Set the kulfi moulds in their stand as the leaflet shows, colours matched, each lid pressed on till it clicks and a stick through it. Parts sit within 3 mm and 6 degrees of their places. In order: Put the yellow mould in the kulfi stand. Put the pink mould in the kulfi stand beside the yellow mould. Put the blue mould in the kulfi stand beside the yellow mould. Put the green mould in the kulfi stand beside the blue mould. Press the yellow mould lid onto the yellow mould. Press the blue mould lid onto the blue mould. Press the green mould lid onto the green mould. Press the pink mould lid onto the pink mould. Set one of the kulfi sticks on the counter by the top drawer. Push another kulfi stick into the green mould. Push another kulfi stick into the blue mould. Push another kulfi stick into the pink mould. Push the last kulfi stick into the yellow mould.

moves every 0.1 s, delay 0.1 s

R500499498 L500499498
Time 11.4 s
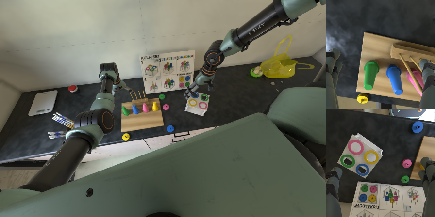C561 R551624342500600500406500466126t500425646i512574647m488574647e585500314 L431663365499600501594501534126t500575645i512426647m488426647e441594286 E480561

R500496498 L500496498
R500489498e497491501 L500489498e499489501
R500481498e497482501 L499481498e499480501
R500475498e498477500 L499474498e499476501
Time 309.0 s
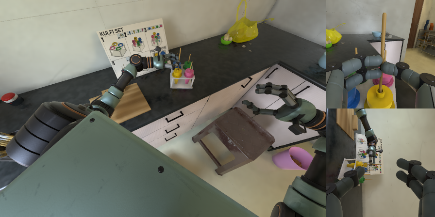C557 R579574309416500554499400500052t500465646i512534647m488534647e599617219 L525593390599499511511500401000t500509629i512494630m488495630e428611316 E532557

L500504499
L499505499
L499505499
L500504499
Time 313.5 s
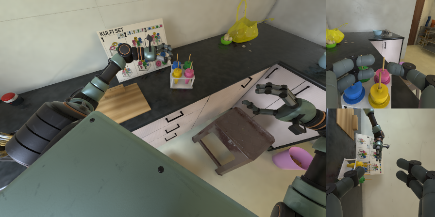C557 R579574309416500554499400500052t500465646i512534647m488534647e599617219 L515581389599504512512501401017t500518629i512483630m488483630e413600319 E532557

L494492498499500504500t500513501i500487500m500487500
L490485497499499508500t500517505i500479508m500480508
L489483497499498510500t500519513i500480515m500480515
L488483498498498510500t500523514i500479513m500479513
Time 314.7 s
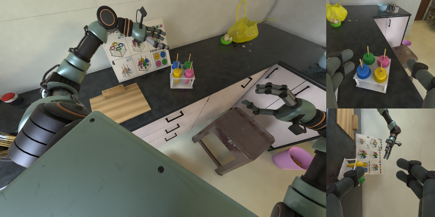C557 R579574309416500554499400500052t500465646i512534647m488534647e599617219 L503566388591539515517500401089t500553646i512447647m488447646e404579326 E532557

hold
hold
hold
hold
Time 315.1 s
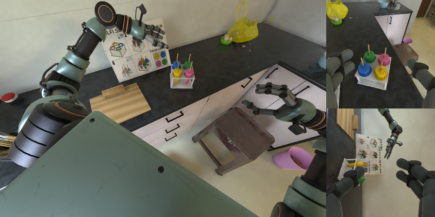C557 R579574309416500554499400500052t500465646i512534647m488534647e599617219 L502565388590541516518500402089t500554646i512447647m488447646e403579326 E532557

hold
hold
hold
hold
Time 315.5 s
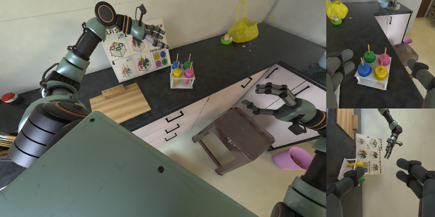C557 R579574309416500554499400500052t500465646i512534647m488534647e599617219 L502565388590541516518500402089t500554646i512447647m488447646e403579326 E532557

hold
hold
hold
hold
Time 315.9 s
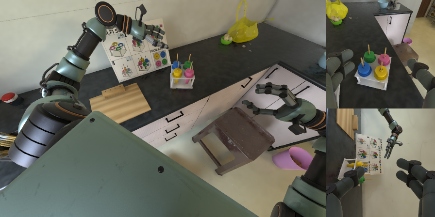C557 R579574309416500554499400500052t500465646i512534647m488534647e599617219 L502565388590541516518500402089t500554646i512447647m488447646e403579326 E532557

done
